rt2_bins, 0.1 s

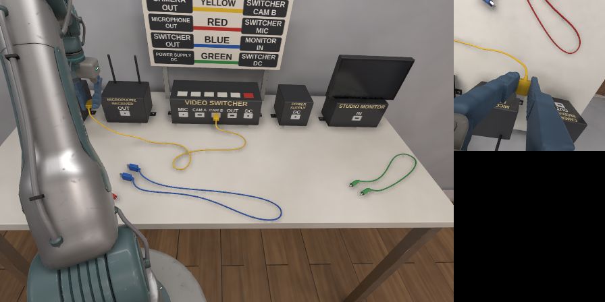R 493 423 143, -1 4 -100, -34 94 4, 19. Base. Camera -61 -193 637, 71 20 -68, 31 -95 5

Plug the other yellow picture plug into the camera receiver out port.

0 128 127 128 128 128 128 255 127 132 128
